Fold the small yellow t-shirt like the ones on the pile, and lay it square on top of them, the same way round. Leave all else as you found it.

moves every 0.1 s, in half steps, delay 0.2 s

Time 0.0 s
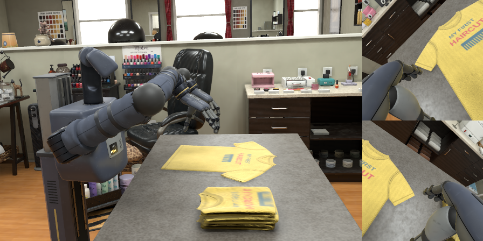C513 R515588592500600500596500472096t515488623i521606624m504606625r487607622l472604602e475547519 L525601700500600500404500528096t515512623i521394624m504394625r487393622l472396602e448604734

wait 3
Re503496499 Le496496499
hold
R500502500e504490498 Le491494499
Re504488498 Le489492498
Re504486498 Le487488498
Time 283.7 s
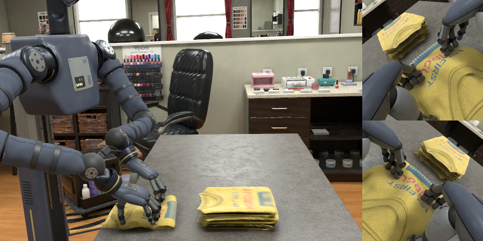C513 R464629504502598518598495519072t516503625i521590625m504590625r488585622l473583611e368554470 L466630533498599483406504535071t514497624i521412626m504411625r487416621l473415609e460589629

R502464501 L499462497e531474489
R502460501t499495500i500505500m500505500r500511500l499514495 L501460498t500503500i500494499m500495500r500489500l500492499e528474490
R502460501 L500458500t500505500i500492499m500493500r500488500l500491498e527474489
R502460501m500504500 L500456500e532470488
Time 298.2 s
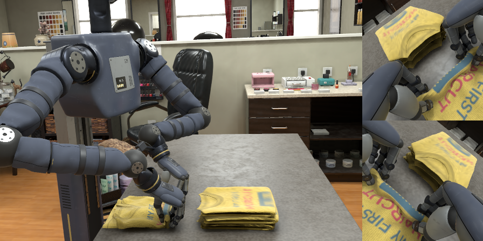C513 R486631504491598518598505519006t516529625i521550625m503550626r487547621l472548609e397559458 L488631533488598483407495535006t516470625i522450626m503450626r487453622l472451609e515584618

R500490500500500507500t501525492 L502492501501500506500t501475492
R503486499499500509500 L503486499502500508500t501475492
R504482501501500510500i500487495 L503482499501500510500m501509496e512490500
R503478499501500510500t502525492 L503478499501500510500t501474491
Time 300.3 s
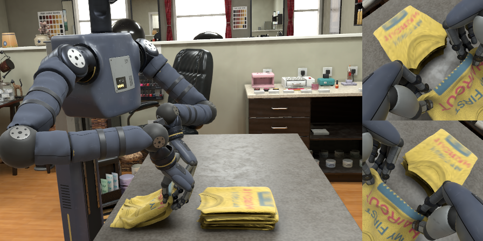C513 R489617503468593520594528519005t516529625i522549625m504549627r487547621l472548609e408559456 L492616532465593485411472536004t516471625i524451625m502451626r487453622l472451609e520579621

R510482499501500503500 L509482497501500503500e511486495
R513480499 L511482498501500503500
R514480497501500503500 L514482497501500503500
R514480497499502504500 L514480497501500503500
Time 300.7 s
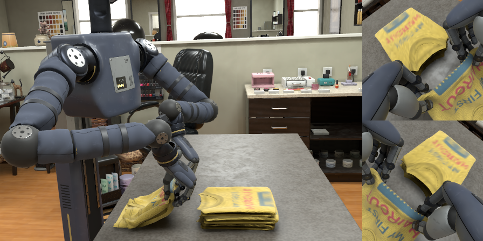C513 R490614503466592520594530519005t516529625i522549625m504549627r487547621l472548609e410559456 L493613532463592486411470536004t516471625i524451625m502451626r487453622l472451609e522577620

R517482497i498488495 L516482498499500504500
R519486496501500503500 L518486498499502504500
R519488496501500503500 L519488496501502503500
R521490497501500503500 L520490494501500503500
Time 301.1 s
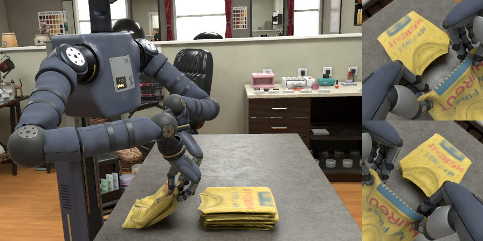C513 R493610502465591521593532518005t516529625i523548625m504549627r487547621l472548609e414559456 L496609531461591486412468536004t516471625i524451625m502451626r487453622l472451609e523576620

R522490495501500503500 L520490494501500503500
R522490495501500503500 L522490495
R524490496 L528490494
R527492496499500502500 L529492495501500503500
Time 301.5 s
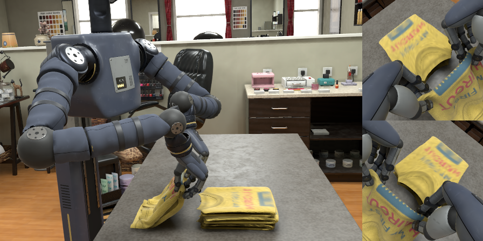C513 R498607501463590521592534518005t516529625i523548625m504549627r487547621l472548609e419560457 L501607530459590487413466536004t516471625i524451625m502451626r487453622l472451609e525574620

R528492494 L530492494
R529492493501502503500 L532492495
R530494494 L532494495499500502500
R532496495 L531494496e511486505
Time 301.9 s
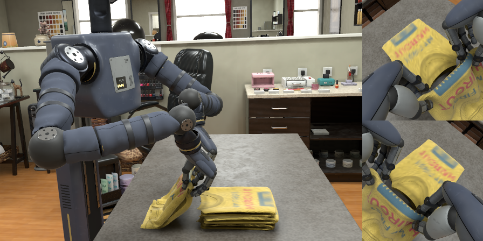C513 R504606500462590521592535518005t516529625i523548625m504549627r487547621l472548609e424561457 L507605529458590487414465536004t516471625i524451625m502451626r487453622l472451609e527572621

R530498494499500502500 L531496496501500503500
R530498494 L531500496
R530500494 L531502496
R529500495 L531500496
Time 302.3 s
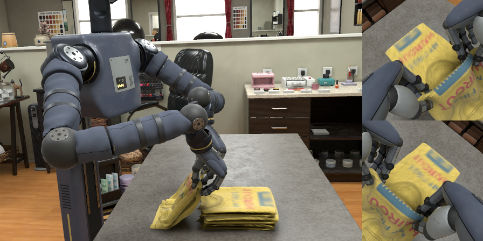C513 R510605499461589522592536517005t516529625i523548625m504549627r487547621l472548609e431562459 L513604528457589487414464536004t516471625i524451625m502451626r487453622l472451609e529569621

R531500496 L531500496
R534500496501500503500 L533502498499500502500
R532502495 L532502495
R531502496 L532502495
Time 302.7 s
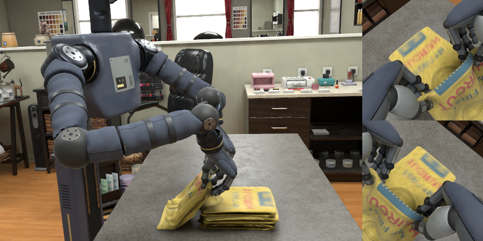C513 R517605498460589522591537517005t516529625i523548625m504549627r487547621l472548609e437563461 L520605527456589487414463536004t516471625i524451625m502451626r487453622l472451609e530568622

R530502498 L529500495
R530502498 L528500497
R528502497 L529502495502500501500
R529504495 L531504496
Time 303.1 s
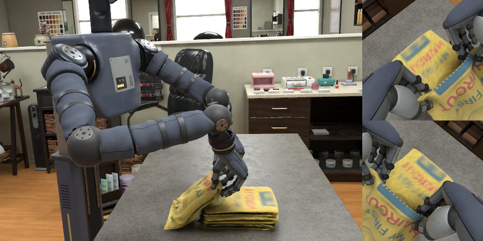C513 R523606497459589522591538517005t516529625i523548625m504549627r487547621l472548609e443563463 L527605526456589487415463536004t516471625i524451625m502451626r487453622l472451609e530567622

R529506495 L531504496
R528504497499500502500 L530506498
R528504497 L527504499499500502500
R527506499 L527504499
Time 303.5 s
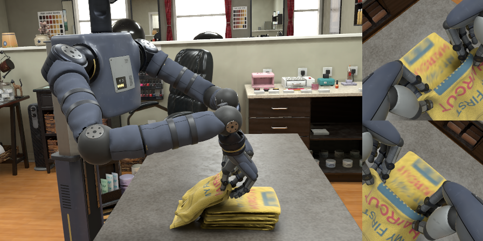C513 R530607496459589522591538517005t516529625i523548625m504549627r487547621l472548609e449563466 L533606525455588487415462536004t516471625i524451625m502451626r487453622l472451609e531566621

R525506498500500500500 L527506499
R524504496 L525508498
R522506495 L523508498e504492498
R523506498 L523508498e504492498
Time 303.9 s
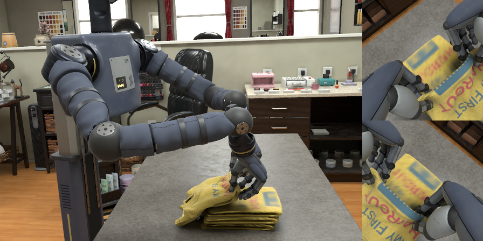C513 R535608496458588522591539517005t516529625i523548625m504549627r487547621l472548609e455562469 L539607525454588487415461536004t516471625i524451625m502451626r487453622l472451609e531565621

R523506498500500500500 L522508500500500500500e504494498
R523508498 L520508499
R518508498 L518508498
R518508498 L517506497
